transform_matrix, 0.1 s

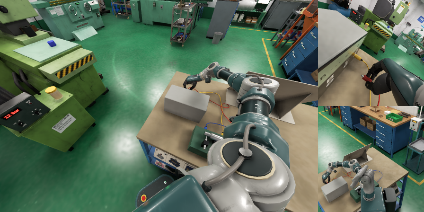R 525 -528 53, 1 15 -99, 81 58 10, 9, tips 15 34 124, 24 59 125, 6 58 125, -10 43 56, -22 42 51. Base. Head -30 52. Camera 118 -44 617, 53 -30 -79, -50 -87 0
matrix: -0.586 0.810 0.013 0.525 0.803 0.578 0.145 -0.528 0.110 0.095 -0.989 0.053; gripper: 0.009; thumb: 0.015 0.034 0.124; index: 0.024 0.059 0.125; middle: 0.006 0.058 0.125; ring: -0.010 0.043 0.056; little: -0.022 0.042 0.051
base: 0.000 0.000 0.000
head: -0.522 0.909

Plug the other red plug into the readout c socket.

matrix: -0.612 0.791 0.012 0.532 0.783 0.604 0.152 -0.526 0.113 0.102 -0.988 0.049; gripper: 0.000; thumb: 0.015 0.049 0.119; index: 0.023 0.053 0.123; middle: 0.005 0.049 0.121; little: -0.021 0.041 0.051
head: -0.520 0.908
